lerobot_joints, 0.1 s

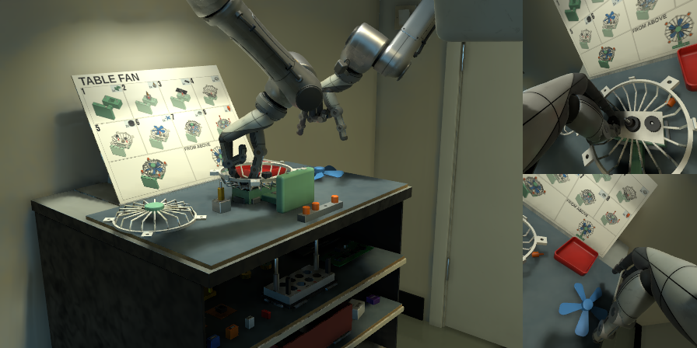R joints 81 59 -124 102 14 -32 111, 664 -261 113, 0 0 -100, 99 13 0, 74, tips 9 -10 133, 17 112 134, 6 47 80, -11 43 71. L joints 83 17 -116 93 53 -77 149, 623 6 61, 0 -2 -100, -78 -62 1, 7, tips 16 -33 135, 18 -64 135, 7 -48 72, -11 -45 63. Torso joints 834. Camera -245 675 346, 75 -62 -25, -64 -77 -2
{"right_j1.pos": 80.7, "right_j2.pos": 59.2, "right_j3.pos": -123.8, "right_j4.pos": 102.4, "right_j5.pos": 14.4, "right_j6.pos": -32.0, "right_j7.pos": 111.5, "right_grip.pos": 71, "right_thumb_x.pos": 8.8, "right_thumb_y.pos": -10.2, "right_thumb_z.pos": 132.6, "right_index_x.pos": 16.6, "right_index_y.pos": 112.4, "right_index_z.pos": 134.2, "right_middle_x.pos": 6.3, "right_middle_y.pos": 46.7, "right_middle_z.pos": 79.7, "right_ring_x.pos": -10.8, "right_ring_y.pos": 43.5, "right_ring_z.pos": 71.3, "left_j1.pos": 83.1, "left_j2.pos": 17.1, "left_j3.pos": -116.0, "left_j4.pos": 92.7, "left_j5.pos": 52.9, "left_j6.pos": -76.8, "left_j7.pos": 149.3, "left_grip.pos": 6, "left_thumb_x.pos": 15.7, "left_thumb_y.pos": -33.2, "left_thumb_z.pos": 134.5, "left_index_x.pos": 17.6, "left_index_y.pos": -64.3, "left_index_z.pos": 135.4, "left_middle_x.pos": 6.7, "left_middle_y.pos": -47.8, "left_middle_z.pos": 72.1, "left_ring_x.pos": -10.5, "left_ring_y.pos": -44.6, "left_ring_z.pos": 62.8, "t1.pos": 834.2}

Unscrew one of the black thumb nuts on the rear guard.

{"right_j1.pos": 80.8, "right_j2.pos": 59.2, "right_j3.pos": -123.8, "right_j4.pos": 102.5, "right_j5.pos": 14.5, "right_j6.pos": -32.1, "right_j7.pos": 111.4, "right_grip.pos": 71, "right_thumb_x.pos": 8.7, "right_thumb_y.pos": -10.2, "right_thumb_z.pos": 132.6, "right_index_x.pos": 16.6, "right_index_y.pos": 112.5, "right_index_z.pos": 134.5, "right_middle_x.pos": 6.3, "right_middle_y.pos": 46.7, "right_middle_z.pos": 79.8, "right_ring_x.pos": -10.8, "right_ring_y.pos": 43.7, "right_ring_z.pos": 70.6, "left_j1.pos": 81.9, "left_j2.pos": 13.2, "left_j3.pos": -111.8, "left_j4.pos": 86.2, "left_j5.pos": 63.1, "left_j6.pos": -84.6, "left_j7.pos": 156.3, "left_grip.pos": 0, "left_thumb_x.pos": 17.5, "left_thumb_y.pos": -53.3, "left_thumb_z.pos": 128.1, "left_index_x.pos": 20.0, "left_index_y.pos": -46.7, "left_index_z.pos": 129.1, "left_middle_x.pos": 6.7, "left_middle_y.pos": -47.8, "left_middle_z.pos": 69.1, "left_ring_x.pos": -10.5, "left_ring_y.pos": -45.3, "left_ring_z.pos": 60.8, "t1.pos": 834.0}
